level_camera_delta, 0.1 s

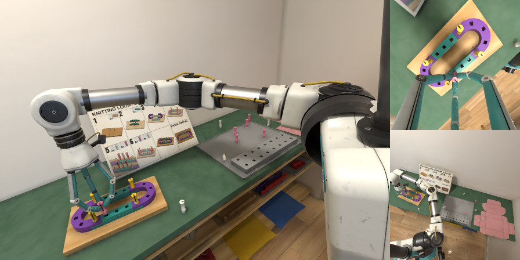R -316 386 369, 1 100 -3, 68 -3 -73, 7, tips 0 -10 199, 8 5 199, -9 5 199. Base. Camera 1271, -5 44 90, 99 11 0

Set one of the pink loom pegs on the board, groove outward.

R501507500500498502493t500508497i489495496m512493495 B500500500
